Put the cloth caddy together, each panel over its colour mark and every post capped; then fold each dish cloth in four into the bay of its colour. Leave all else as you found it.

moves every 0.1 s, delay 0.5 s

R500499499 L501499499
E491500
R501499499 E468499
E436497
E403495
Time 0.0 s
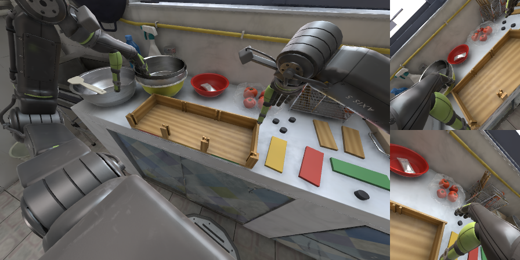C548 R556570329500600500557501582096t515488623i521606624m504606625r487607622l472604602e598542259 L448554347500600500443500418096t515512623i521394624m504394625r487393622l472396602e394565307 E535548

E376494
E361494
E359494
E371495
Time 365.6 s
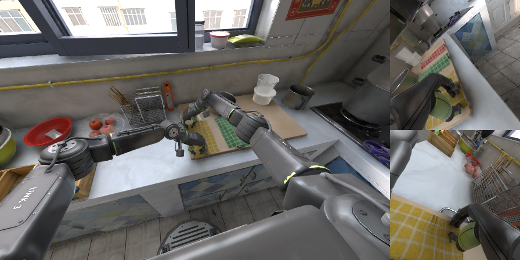C548 R491645381502600500400502499022t515529624i524565625m506566625r490540565l479539558e547583319 L502645335504600501404505472015t516467623i524436624m506437624r490459564l479461558e418579286 E485548

Rt500504499i500497499m500498499r500500499l500501500 Lt501489496l500500498
Rt501510497i499493498m500494498r500500498l500500499 Lt499510504i501495502m500496502r500500505l500501505
Rt502516494i499490498m500491497r500500497l500500498 Lt499514505i501494502m501493503l500501504
Rt502521491i498488497m500489496l501500497 Li502493503m501494503
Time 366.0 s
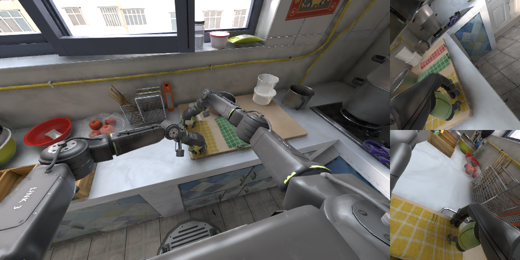C548 R491645381502600500400502499022t515529625i524566626m506566626r490540566l479539560e547583319 L502645335504600501404505472004t516460621i523441623m506441623r491459561l479460556e418579286 E485548

Rt499494502i501503501m500502501r500500502l500500501 Lr500500502l500500502
Rt499485505i501506502m500506503r500500502l500500502 Li501496502
Rt499489505i501504502m500504503r500500503 Lt500497500i500501500m500501500l500500501
Rt500501500i500499500m500498500r500500499l501500500 Lt501491498i499504498m500504498r500500498l500500498
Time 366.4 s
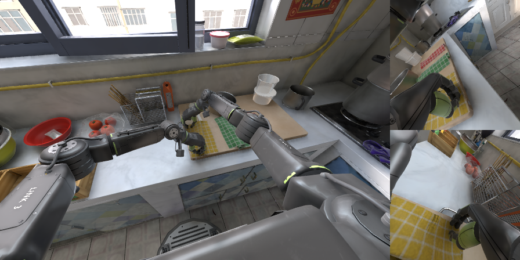C548 R491646381502600500400502499001t516542621i523558623m506559623r490540564l479539558e547583319 L502645335504600501404505472005t515462622i523442624m506441624r490460564l479461558e418579286 E485548

Rt500501500i500501500m500501500r500500501l500500501 Lt501486496i499507497m499507497r500500497l501500497
Rt500498501i501501501m500501501l500500501
Rt500499501i500502501m500501501 Lt501488495i499506498m500506498r500500497l501499497
Rt501509498i500497500m500496499r500500499l500500499 Lt499509504i501497502m501497503r500500503l500500502
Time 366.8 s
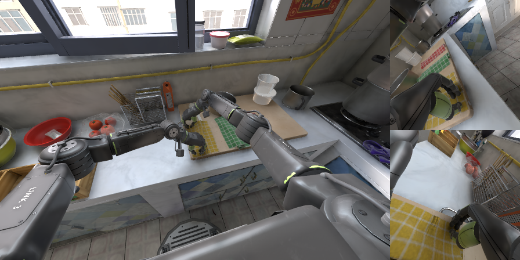C548 R491645381502600500400502499010t515535624i523559625m506560624r490540565l479539559e547583319 L502645336505600501404505472012t515467624i524439626m506439625r490460566l479461560e418579286 E485548

Rt500504499i500499500m500499500r499500500l501500500 Lt500503501i500499500m500499501r500500502l500500502
Rt501509497i499496499m500496499r500500498l500500498 Lt499509503i501496502m500497502r500500503l500500503
Rt501512495i499493498m500494498r500500497l501500497 Lt500498500i500500501m500502500l500500501
Rt500498501i500501500m500501500r500500501l500500501 Lt501491497i499504499m500505498r500499498l500500498
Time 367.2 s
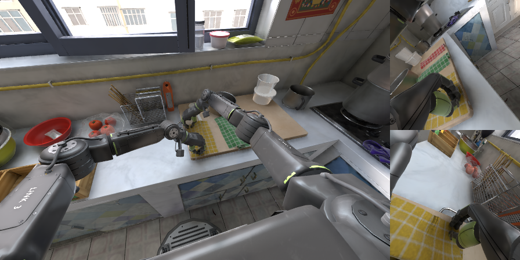C548 R491645381502600500400502499008t515536624i523558625m506559625r490540566l479539560e547583319 L502645335504600501404504472000t516454621i523445623m506446622r490460563l479461556e418579286 E485548

Rt500503499i500498499m500498499r500501500l501500500 Lt502481493i499507497m499509496r500500497
Rt500495502i500501501m500501501r500500502l500500502 Lt499505502i501499501m500498501r500500501l500500501
Rt500504499i500497500m500497500r500500499l500500499 Lt499503503i501501502m500501502
Rt499498502i501499501m500498501r500500501l500500501
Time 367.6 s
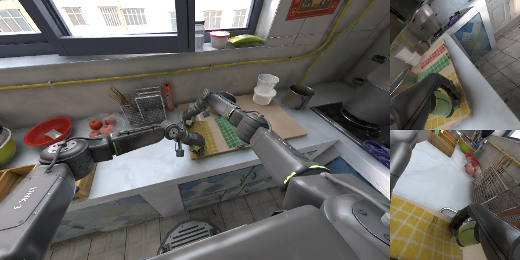C548 R491645381502600500400502499000t516545621i523555624m506555624r490540564l479539558e547583319 L502645335504600501404505472002t515461623i523444625m506444625r491460565l479461559e418579286 E485548

Ri501497501m500497501r500500501 Lt500497501i500504501m500504501
Rt500500502i500497501m500497501 Lt500495500i500505499m500505500
Rt500503501i500496500m500496501 Lt500494500i500506499m500505500
Rt500505500i500494499m500495500 Lt501492497i499504499m500504498
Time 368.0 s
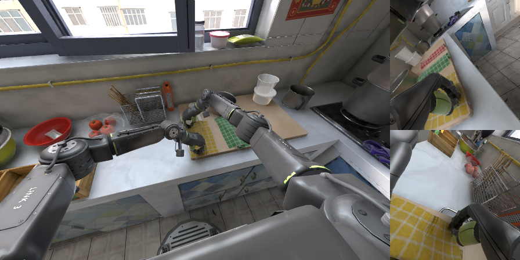C548 R491645381502600500400502499000t516543622i523555625m506555624r490540565l479539559e547583319 L502645336504600501404505472000t515458624i523446625m506446625r491460565l479461559e418579286 E485548

Rt500506499i500496499m500498499 Lt502479492i497510496m499510494r499500498l500500498
Rt501514494i498492497m499494496r500500499l500500499 Lt503469487i495515494m498514492r500500497l501500497
Rt503525489i496488495m499490494r500500497l500500497 Lt503469486i495515493m498515492r500500497
Rt503531486i494485493m498485492l501500497 L499500499r500500497l501499497
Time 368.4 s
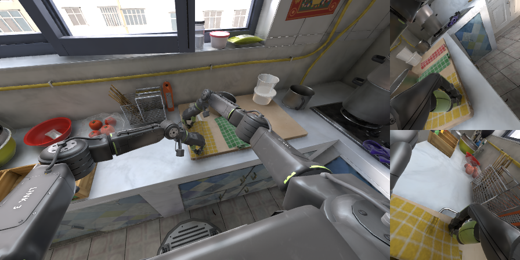C548 R491645381502600500400502499000t515542625i524552626m506552626r490540566l479539559e547583319 L502645336505600501404505472000t515458626i524450625m506449626r491460566l479461559e418579286 E485548

Rr500500497 Lr500500497
Ri493487494r500500497l501501498 Lr500500497l500500498
Rt502528487m497486493l500500498 Lt503471486r500500497l500500498
Rt502528486r500500497l500500498 Ll500500498
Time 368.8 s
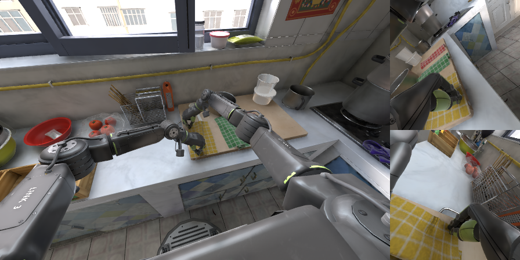C548 R491645381502600500400502499000t515546624i525549625m506550625r490540565l479539558e547583319 L502645335504600501404505472000t515454625i523450626m507451625r490460563l479461557e418579286 E485548

Rm497486492r500500497l500500498 Lr500499497l500499498
Ri493486493l500501498 Ll500499498
Rr499501498l500501498
Lr499499499l500499499
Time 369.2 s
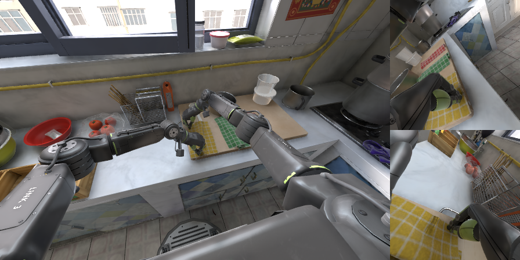C548 R491645381502600500400502499000t516548624i526548625m507548625r491540561l479540555e547583319 L502645336504600501404505472000t515453625i524451625m507452625r490460560l479460554e418579286 E485548

Ri495483492r500501499l500501499
Rr500501499l500501499 Lr499499499
Rr500501499l500501499 Lr500498499
Ri494485493r500501499
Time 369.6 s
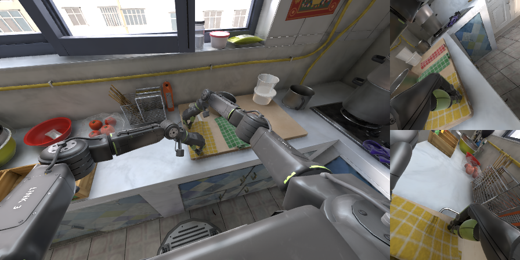C548 R491645381502600500400502499000t515548624i523550626m507547625r490540558l479540552e547583319 L502645336504600501404505472000t515453625i524451625m507452625r491459557l478459552e418579286 E485548

Rr500501499
Rr500502499
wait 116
R499500498
R497500498 L500499499
R495499497 L500498499
R494499497
R494500497 L500497499
R494500496 L499496498
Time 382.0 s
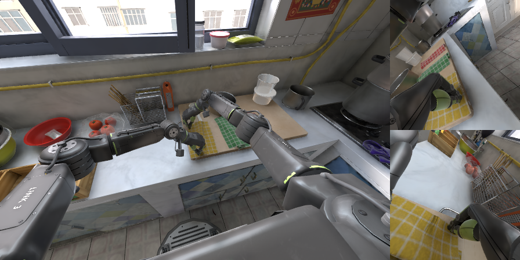C548 R491645381502600500400502499000t516548624i525548625m507547625r490543556l478542551e547583319 L502645336504600501404505472000t515453625i524451625m507452625r490457556l478458551e418579286 E485548

R494500496 L499495499
R494500496 L500496499500500501500
R495500497 L500497499
R495499497 L500497499
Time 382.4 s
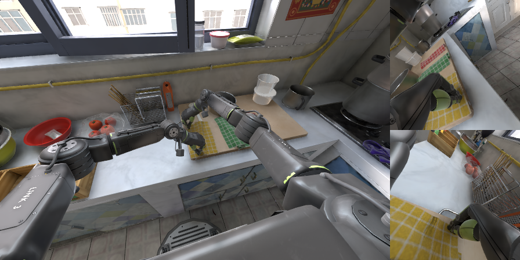C548 R489645380502600500400502499000t516548624i525548625m507547625r490543556l478542551e546583319 L502645335504600501404504472000t515453625i524450625m507452625r490457556l478458551e418578286 E485548

R497498497500500501500 L499496500t500504500i500499500m500498500r500501502l501501502
R498496498500500502500
R500494498500500502500 L498498499t499504500i500497500m500497500
R500493498500500502500 L497498498t499504500m500496500r500503504l501501505
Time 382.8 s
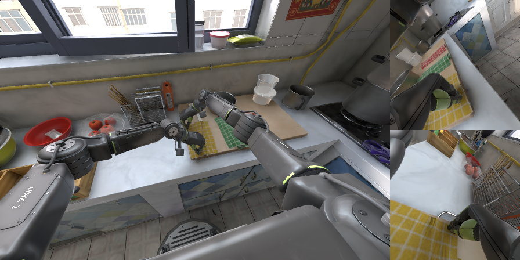C548 R486645380502600500400502499000t516548624i525548625m507547625r490543556l478542551e545583318 L502643336503600501404504472000t515453625i524450626m507452625r490457556l478458551e418577287 E485548

R501494497500500502500 L497498498t499511500i501492500m500488500r500501504l500500504
R501494498500500502500 L496499499t499506500i500496500m500494500r500501504l500501503
R503495499500500502500t501517492i496491496m499493495r499499502l500499501 L496499499t500513500i500487500m500488500l500500502
R504497499t500505497i497497498m499499498r500497506l500499503 L496499498t500504500i499495500m500497500r500500502
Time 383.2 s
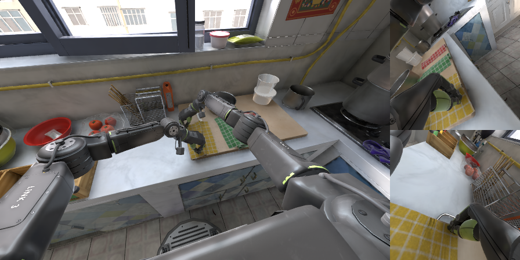C549 R485645379501600500400501499000t516548624i525548625m507547625r490543556l478542551e545583318 L502642336503600501404504472000t516457625i524449626m507450626r490458558l479459553e418577286 E485548

R506498499t499486500i498513500m499515500r500497509l501497506 L497499498t500512500i499487500m500488500r500500502l500500502
R506498499t498490501i498509501m500505501l501498507 L496499499t500503500i500497500m500497500r500500502
R505498499t499482501i499512500m500514501r500500504 L496499499t500511500i500490500m500490500r500500502
R504499499t500478500i500517500m500519500r500500502 L497499499l500501501
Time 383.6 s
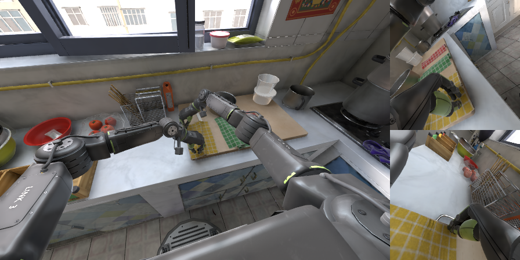C549 R486643379497600500400497499000t516548624i526548625m507548625r490543556l478542551e547584318 L500642336503600501404504472011t515466625i524441626m507440625r490459562l479460557e417577286 E485548

R502498499i500516500l500500501
Rt500488500i500511500
hold
hold
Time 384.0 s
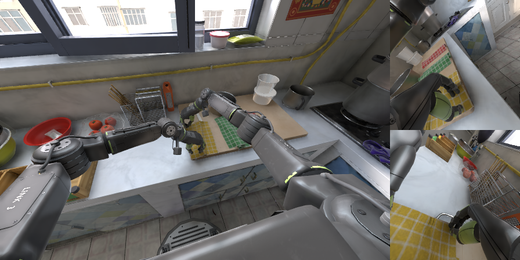C549 R488643380497600500400497499004t515539624i524558626m507556626r490540565l479539558e549584318 L499642336503600501404504472027t515474625i524432626m507432625r490459565l478460559e416577285 E485548

hold
hold
hold
hold
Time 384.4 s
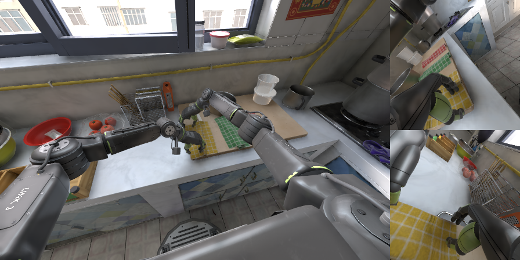C549 R489643380497600500400497499041t515519624i524575626m506575625r490540566l479539559e550584318 L498642336503600501404504472041t515482625i524425626m507425626r490459565l478461560e416577285 E485548

hold
R501500498 L502500499
R501502498 L503501499
R502503499 L503502499
R501503499 L502503499
L501503499
R500501498 L500502499
R500501498 L500502499
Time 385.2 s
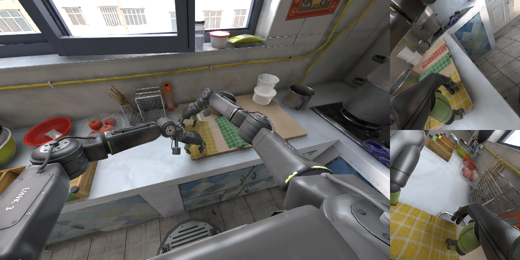C549 R489643380497600500400497499043t515518624i524575626m506575625r490540566l479539559e550584318 L499643336503600501404504472041t515482625i524425626m507425626r490459565l478461560e416577286 E485548

R500501498 L500502499
R500501498 L500502499e502498501
R500501498 L499502499e501497501
L499502499500500501500i500499500e503502501
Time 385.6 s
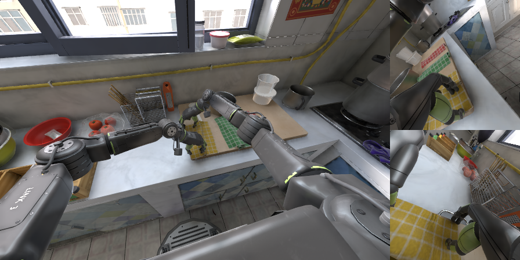C549 R490645380497600500400497499043t515518624i524575626m506575625r490540566l479539559e549585318 L500644336503600501404504472041t515482625i524425626m507425626r490459565l478461560e417578286 E485548

Rt500501500 Li500498500e502503500
Lt501499500
Lt501499499i500498500
Rt500502500i500499500 Lt501497499i499500500m500501500
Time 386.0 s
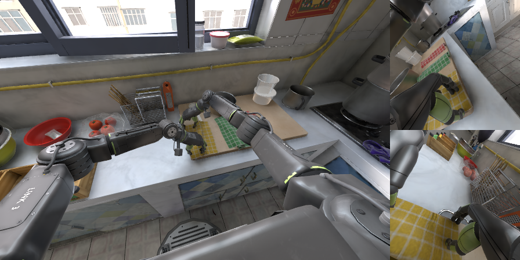C548 R490645380497600500400497499043t515518624i524575626m506575625r490540566l479539559e548585318 L500645336504600501404504472041t515482625i524426626m507425625r490459565l478461560e418578286 E485548

Rt501507499i499497499m500498499r500500499 Li500501500
Rt500501500i500499500m500500501r500500501 Lt500496500m499502499
Rt501507499i500496500m500497500r500500499l500500499 L499502499t500492499i500504500m499505499r500500498l501499498
R500501498t500501500i500498500r500500501l501500500 Lt501486498i499507499m500507498r500500497
Rt500507499i500497499m500496499r500500499 Lt501480495i499511498m500510497l501499497
Rt500499500i499500500m500500501r500500501l500500501 Lt501487496m500507498r500500497
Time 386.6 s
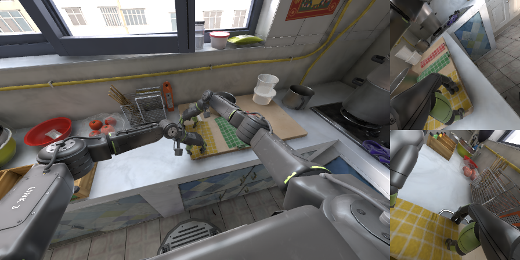C548 R490645380497600500400497499041t515519624i524574625m506575625r490540566l479539559e548585318 L500645336503600501404503472039t515480624i524426625m507426625r490459565l478461560e418578286 E485548

Rt500507499i500496499m500497499r500500499l500501499 Lt500495499m500505500r500500497l500500498
Rt500500501i500499501m500499501r500500501l500501500 Lt499503502i500502501m500501501l500500498
Rt500507499i500497500m500496499r500500499l500500499 Lt499506503i500500501m500499501r500500497l500500498
Rt501516497i499493499m500492498r500500497l500500498 Lt499506502m500499501l500499498
